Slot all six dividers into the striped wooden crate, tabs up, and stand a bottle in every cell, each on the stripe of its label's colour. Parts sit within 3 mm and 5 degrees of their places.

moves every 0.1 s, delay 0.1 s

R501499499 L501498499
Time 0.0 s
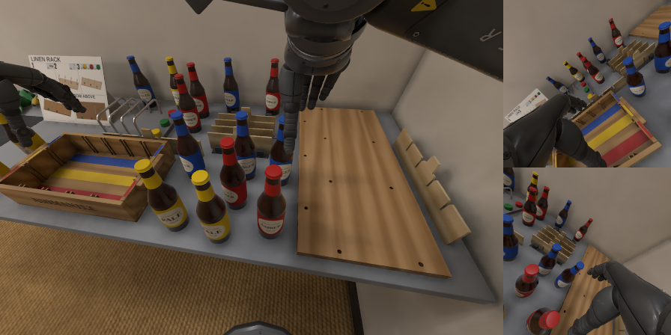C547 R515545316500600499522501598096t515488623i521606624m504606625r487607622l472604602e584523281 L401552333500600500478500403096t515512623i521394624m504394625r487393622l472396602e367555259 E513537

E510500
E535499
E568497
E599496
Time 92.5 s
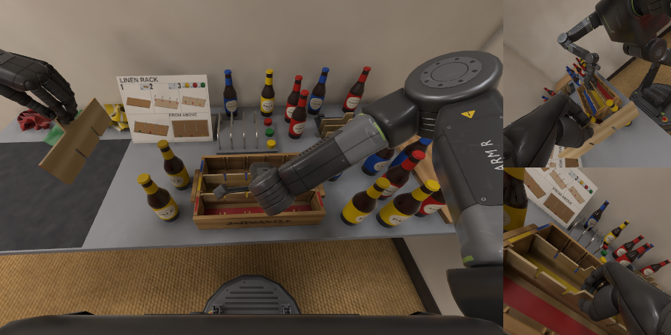C553 R504628327500600508493492599017t515531624i521563625m504563626r488559622l472562609e573542314 L402565331511599499401511503000t513459624i516445625m504444625r488449622l472447610e370553268 E500552

Rr500505500
hold
hold
hold
hold
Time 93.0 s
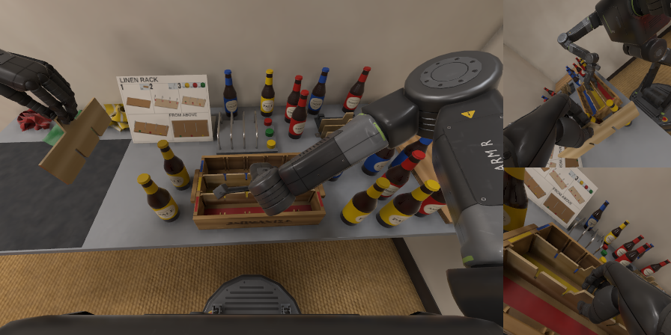C553 R504628327500600508493492599022t515528624i521565626m504565626r488566622l472568609e573542314 L402565331511599499401511503000t513459624i516445625m504444625r488449622l472447610e370553268 E500552

hold
R501493499
R501487499
R501479499e501482497
R501475499
R502472499
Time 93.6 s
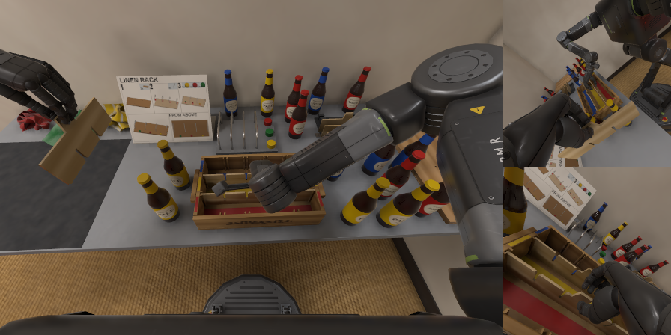C553 R504624327500600508493492599022t515528624i521565626m504565626r488566622l472568609e573538313 L402565330511599499401511503000t513459624i516445625m504444625r488449622l472447610e370553268 E500552

R503470500
R507468502
R510466503
R516463507
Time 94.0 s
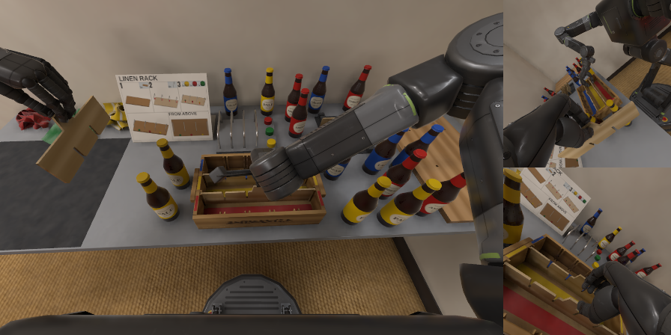C553 R505611327500600508493492599022t515528624i521565626m504565626r488566622l472568609e577529310 L402564330511599499401511503000t513459624i516445625m504444625r488449622l472447610e370553268 E500552

R521461510
R525459512
R526459512e532477476
R526460512499501500500
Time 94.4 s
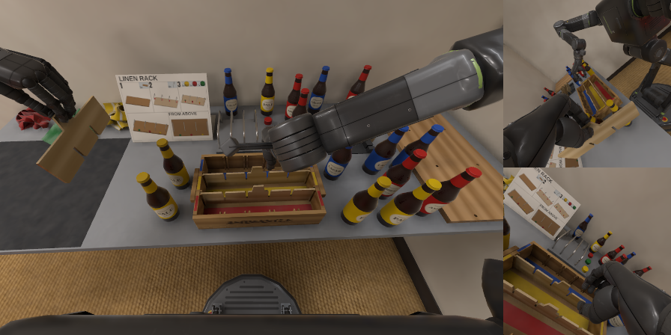C553 R513597331500600508493492599022t515528624i521565626m504565626r488566622l472568609e588520303 L402564330511599499401511503000t513459624i516445625m504444625r488449622l472447610e370553268 E500552

R525460512
R525461512
R525460513
R525460513
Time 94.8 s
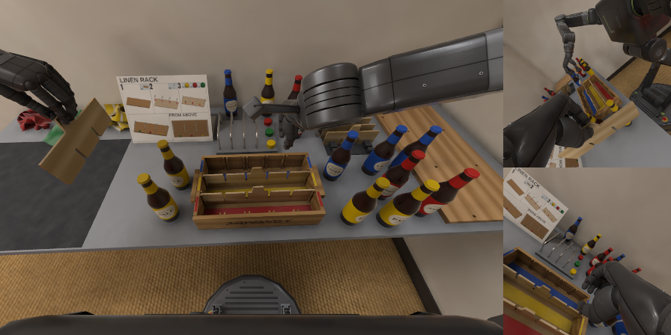C553 R522582336500600507494493600022t515528624i521565626m504565626r488566622l472568609e600514294 L402565331511599499401511503000t513459624i516445625m504444625r488449622l472447610e370553268 E500552

R525461512500501500500e518491478
R521468510
R515476507
R508488503
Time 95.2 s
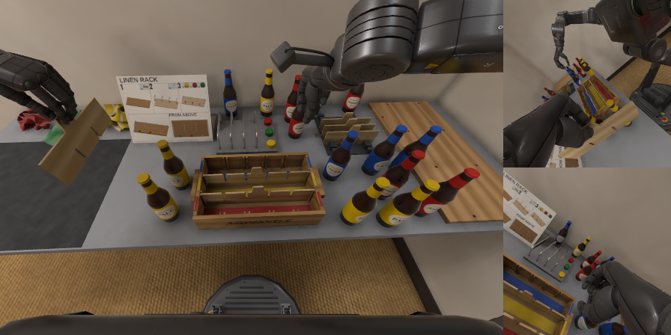C553 R530569341500600507495493600022t515528624i521565626m504565626r488566622l472568609e607511285 L402565331511599499401511503000t513459624i516445625m504444625r488449622l472447610e370553268 E500552

hold
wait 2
R501499499
hold
R500500499499500501500
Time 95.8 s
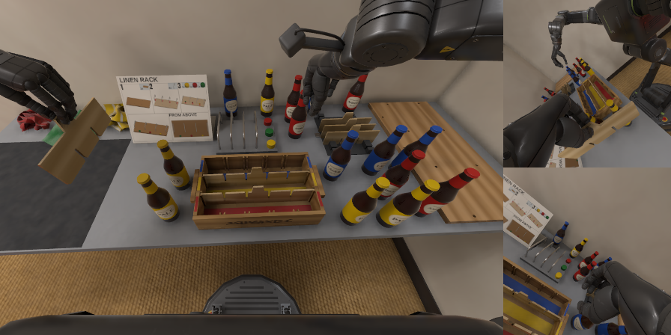C553 R533565342500600507495493600022t515528624i521565626m504565626r488566622l472568609e608511284 L402565330511599499401511503000t513459624i516445625m504444625r488449622l472447610e370553268 E500552

R497502498497501504500
R492504497495502509500e500502502
R487505496493503514500
R482506495491505518500e501505503
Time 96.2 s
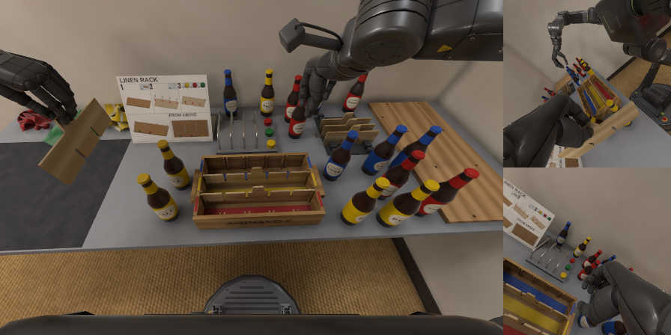C553 R530566341493600502497497600022t515528624i521565626m504565626r488566622l472568609e608512284 L402565331511599499401511503000t513459624i516445625m504444625r488449622l472447610e370553268 E500552

R476507494487507523500
R471505494484509527500e500509506
R468502495482511532500e501511506
R466496496479514536500e502512506
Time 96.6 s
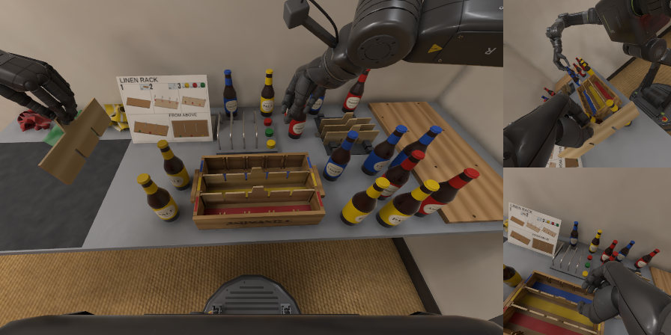C553 R520568339466593489504513599022t515528624i521565626m504565626r488566622l472568609e608515286 L402565331511599499401511503000t513459624i516445625m504444625r488449622l472447610e370553268 E500552

R465490500475518540500e503515507
R466482505472521543500
R470476514469524545500e502519508
R477470524465528548500e502519507
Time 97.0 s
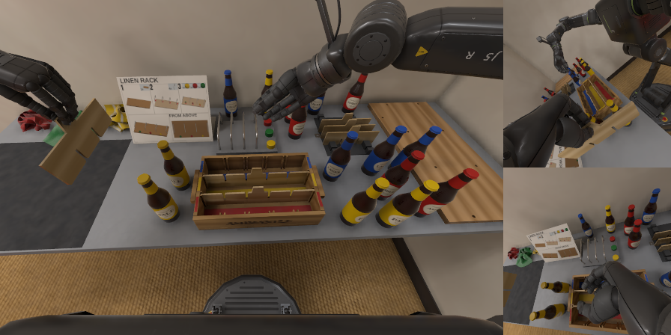C553 R502562340416550478509553584022t515528624i521565626m504565626r488566622l472568609e609521289 L402566331511599499401511503000t513459624i516445625m504444625r488449622l472447610e370553268 E500552

R487467536462531551500e502520507
R500467547460533553500
R516469558458536555500
R532476565456537556500
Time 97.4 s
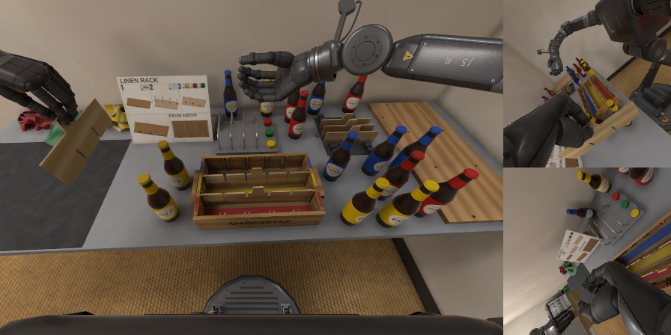C553 R498547357403479511487588546022t515528624i521565626m504565626r488566622l472568609e610529292 L402566331511599499401511503000t513459624i516445625m504444625r488449622l472447610e370553268 E500552

R545480566457537557500
R552484560460536557500
R555484550464535557500e500510502
R555485537467533556500
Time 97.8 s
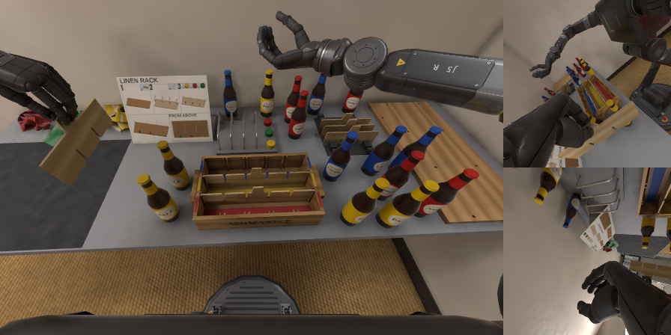C553 R517538384457446573434574516022t515528624i521565626m504565626r488566622l472568609e611536293 L402566331511599499401511503000t513459624i516445625m504444625r488449622l472447610e370553267 E500552

R553489525470531554500
R550495514472530551500
R547506506472529548500e499496500
R545515499471529547500
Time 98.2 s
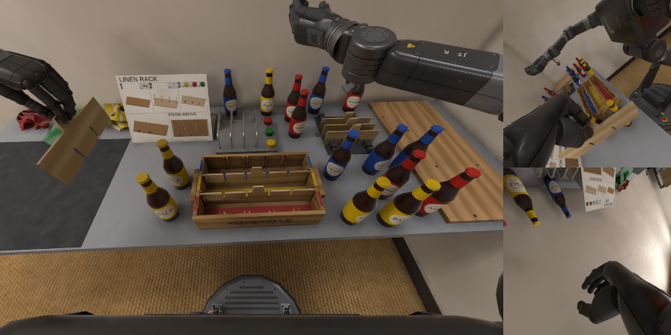C553 R537535394519470594408528527022t515528624i521565626m504565626r488566622l472568609e611538294 L402565330511599499401511503000t513459624i516445625m504444625r488449622l472447610e370553267 E500552

R542520494472528545500
R539524490473527543500e502499498
R536524487475525542500
R531521485477524540500
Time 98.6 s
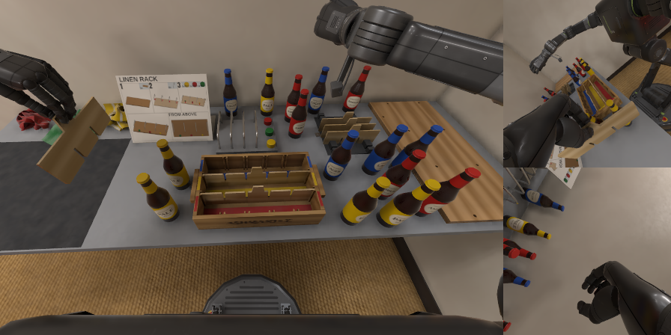C553 R555546393554529579420489558022t515528624i521565626m504565626r488566622l472568609e611537293 L402565330511599499401511503000t513459624i516445625m504444625r488449622l472447610e370553267 E500552

R525520483478522538500e506502495
R519517482480521536500
R515514481481519533500
R511512481482517529500
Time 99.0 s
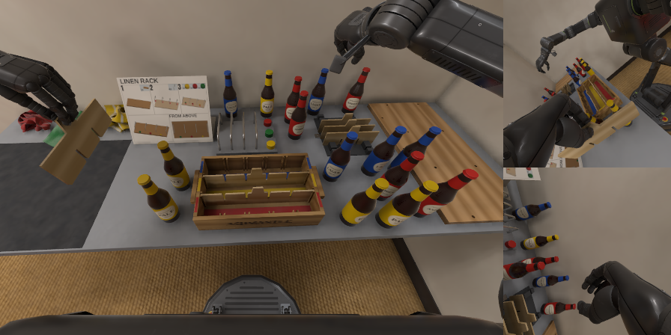C553 R565557386545576547452476584022t515528624i521565626m504565626r488566622l472568609e614539291 L402566331511599499401511503000t513459624i516445625m504444625r488449622l472447610e370553267 E500552

R507507481484515526500
R504505482486514522500
R503503484488512519500
R502501486490510516500e503498496
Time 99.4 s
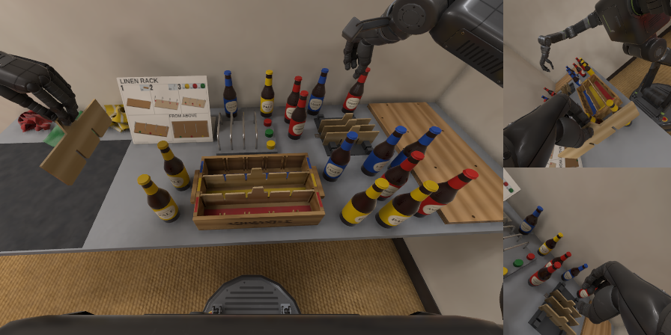C553 R567562377519596520480484597022t515528624i521565626m504565626r488566622l472568609e616540289 L402566331511599499401511503000t513459624i516445625m504444625r488449622l472447610e370553267 E500552

R501500488491508513500
R500499491493505509500
R500498494496503506500
R501499496
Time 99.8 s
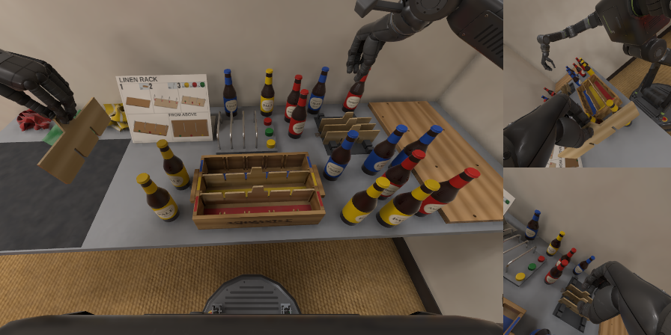C553 R566562372502600506494494600022t515528624i521565626m504565626r488566622l472568609e617539288 L402565330511599499401511503000t513459624i516445625m504444625r488449622l472447610e370553268 E500552

hold
R501499498500500500500
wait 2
L511499499t502481492i504516493m501507496
L523499500t502484493i504514494m500506497
